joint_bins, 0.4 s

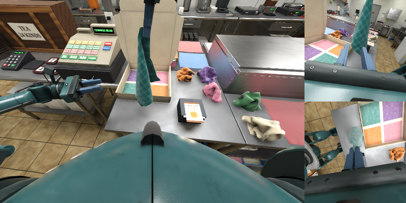R joints 144 6 -124 76 -27 78 -35, 446 16 388, 1 18 -98, 100 -10 0, 2. L joints 61 80 -85 103 6 54 -117, 425 230 201, 25 -97 -1, -97 -25 0, 31. Torso joints 435. Base. Head 0 52. Camera 104 0 496, 62 0 -79, 0 -100 0

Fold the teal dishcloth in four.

128 128 128 128 128 128 128 0 128 128 128 128 128 128 128 71 128 128 128 128 128 128
